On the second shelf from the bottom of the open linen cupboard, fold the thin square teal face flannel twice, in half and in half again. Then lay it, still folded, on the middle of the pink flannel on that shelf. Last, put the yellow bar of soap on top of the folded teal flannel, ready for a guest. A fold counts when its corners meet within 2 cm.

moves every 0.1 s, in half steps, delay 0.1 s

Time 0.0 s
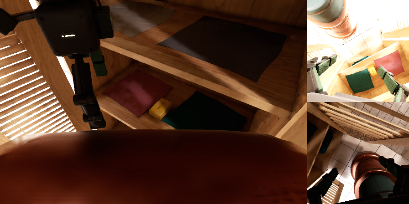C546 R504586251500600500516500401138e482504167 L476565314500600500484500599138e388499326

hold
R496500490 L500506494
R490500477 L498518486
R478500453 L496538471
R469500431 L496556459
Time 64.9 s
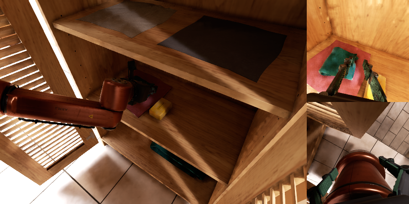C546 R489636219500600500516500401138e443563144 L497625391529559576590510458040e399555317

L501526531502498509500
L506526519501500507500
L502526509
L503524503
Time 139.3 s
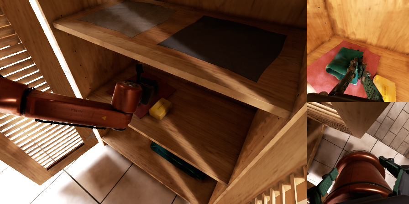C546 R489636219500600500516500401138e443563144 L498629391522559578590517461003e406557317

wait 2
L502500499
L503500497
L505498493
L506498492
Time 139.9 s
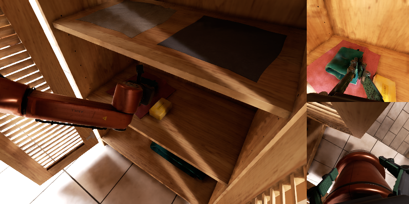C546 R489636219500600500516500401138e443563144 L499629391522559578590518461003e407557317

L508498491
L506498492
L505498493
L505498496
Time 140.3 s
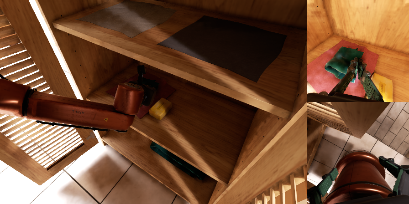C546 R489636219500600500516500401138e443563144 L500629390522559578590518461003e407558316

L503498497
hold
hold
L498496501499500498500
L497492503500500497500
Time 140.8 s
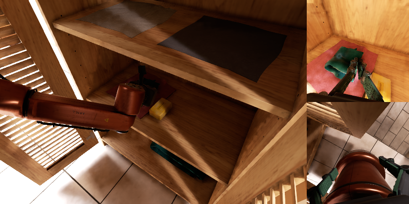C546 R489636219500600500516500401138e443563144 L500629389522559577590518461003e407558316

L494488508502500496500
L491486511502502496500
L489488515
L486492517500500497500
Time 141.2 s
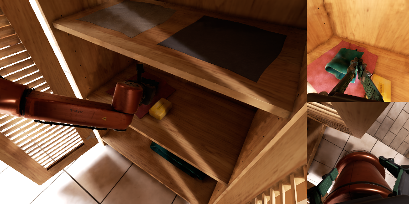C546 R489636219500600500516500401138e443563144 L499627391524558578590516460003e404557317

L485496519500500497500
L483500517499500496500
L486504515499500498500
L489508512497500500500
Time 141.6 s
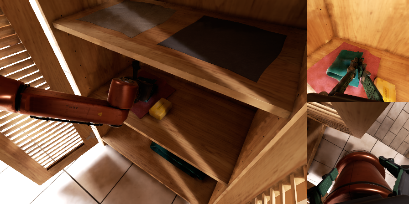C546 R489636219500600500516500401138e443563144 L496626394525558577591514460003e402555318

L494510508
L495510504
L498506501498500501500
hold
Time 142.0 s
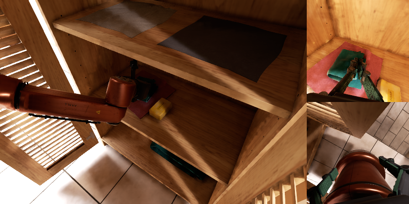C546 R489636219500600500516500401138e443563144 L495628395525559577591513460003e402555319

hold
hold
L498494501502498499500
L498486501502498496500
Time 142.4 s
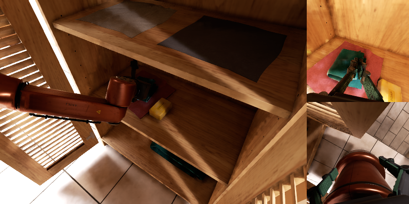C546 R489636219500600500516500401138e443563144 L495628395524559577591513461003e402555319

L496478501502500493500
L493474504502500493500
L488478511
L483486514502498496500
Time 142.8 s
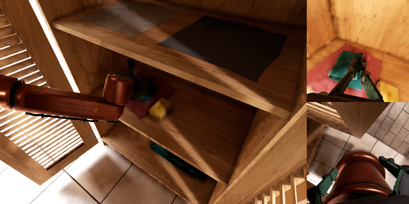C546 R489636219500600500516500401138e443563144 L494624396526558577591511461003e399554319

L482496516500496497500
L481504514499496498500
L486514512497496500500
L492520507497496503500
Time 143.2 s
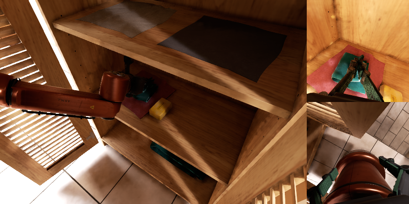C546 R489636219500600500516500401138e443563144 L491624399525558577592509463003e398554319

L498518504497498503500
L498514501497498503500
L500508500
hold
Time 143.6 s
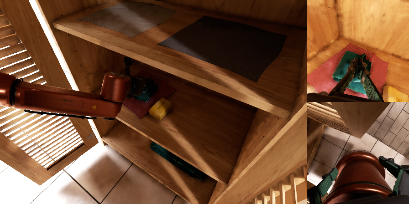C546 R489636219500600500516500401138e443563144 L490627399523560577593510464003e399554320

hold
hold
L503498500500500500509
L506498498500500500512
L509496498
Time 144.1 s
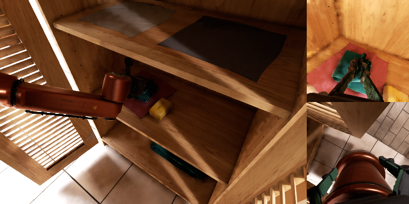C546 R489636219500600500516500401138e443563144 L491627399523560577593510464008e400554320

L507496496
hold
hold
hold
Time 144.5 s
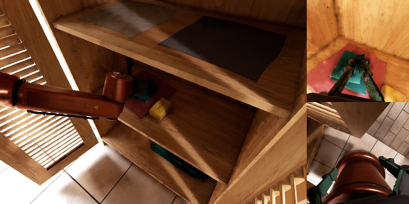C546 R489636219500600500516500401138e443563144 L492627399523560577593510464015e400554320

L499494498
L497488497501500502500
L499480496503502500500
L503476495502502499524
L513476497502500496500
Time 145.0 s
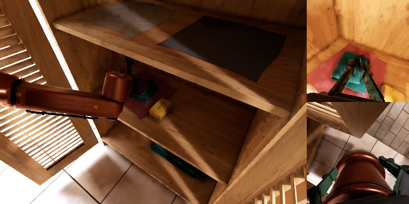C546 R489636219500600500516500401138e443563144 L491624398524559577593511464015e399554320

L521480503503500495500
L522488504502500496500
L517494504502500496500
L510496502500500497500
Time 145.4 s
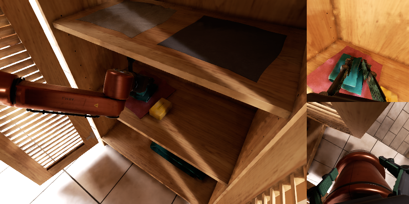C546 R489636219500600500516500401138e443563144 L495621399525558578593508464039e400554320

hold
hold
hold
hold
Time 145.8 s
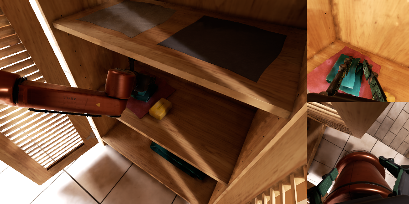C546 R489636219500600500516500401138e443563144 L496621399526557578593507464039e401554320

L503504503500500500490
L507508508
L511514512498500501500
L513518515498500504500
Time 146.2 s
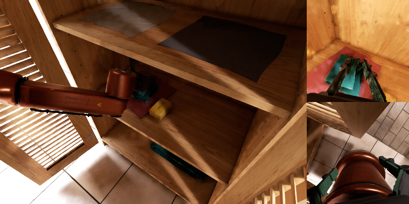C546 R489636219500600500516500401138e443563144 L497623400526558578593508464029e402555321

L512520514
L509520511498500504500
L504520507
L504518507500500503500
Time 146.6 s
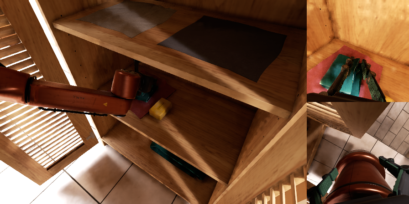C546 R489636219500600500516500401138e443563144 L499627402524559577593510464029e407555322

L502520506500500503500
L502518506498500504500
L501514504
L500510503500500503500
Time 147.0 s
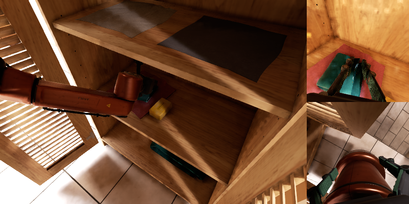C546 R489636219500600500516500401138e443563144 L499630403523560577592511464029e409555323

hold
hold
hold
L501502504
L501504507500500500490
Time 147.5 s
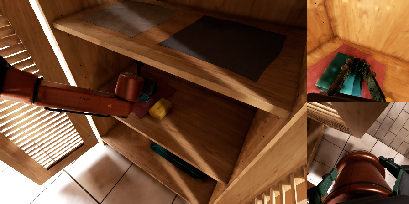C546 R489636219500600500516500401138e443563144 L499631404522560577592512464029e410556323

L499502508
L497500505500500500490
L494500502500500500490e496502495
L493500504500500500491e495502494
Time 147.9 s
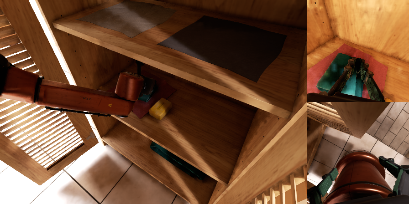C546 R489636219500600500516500401138e443563144 L498631405522560577592512464014e410555323

L491500502500500500493
L493500504500502500495
hold
hold
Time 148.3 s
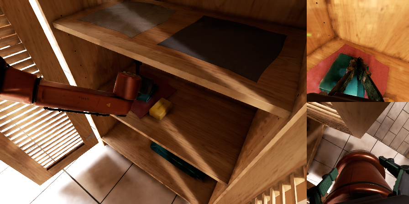C546 R489636219500600500516500401138e443563144 L497631406523560577592512463006e409555323

hold
L499494498
L500488497503498500500
L505482496504500502500
L509480492504500505500
